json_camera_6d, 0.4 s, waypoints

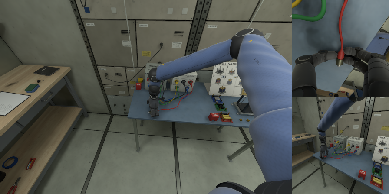R 54 126 958, -1 72 70, 24 68 -69, 17, tips 0 -20 159, 15 19 160, -15 19 160. Base. Camera 759, -1 -72 -70
{"arm": {"position": [0.054, 0.126, 0.958], "rotation": [0.971, -0.156, 0.180, 0.237, 0.679, -0.695], "gripper": 0.017, "thumb": [0.000, -0.020, 0.159], "index": [0.015, 0.019, 0.160], "middle": [-0.015, 0.019, 0.160]}, "base": [0.000, 0.000, 0.000]}

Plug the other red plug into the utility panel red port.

{"arm": {"position": [0.054, 0.129, 0.960], "rotation": [0.971, -0.155, 0.180, 0.238, 0.679, -0.695], "gripper": 0.000, "thumb": [0.000, -0.012, 0.154], "index": [0.015, 0.013, 0.157], "middle": [-0.015, 0.012, 0.157]}, "base": [0.000, 0.001, 0.000]}
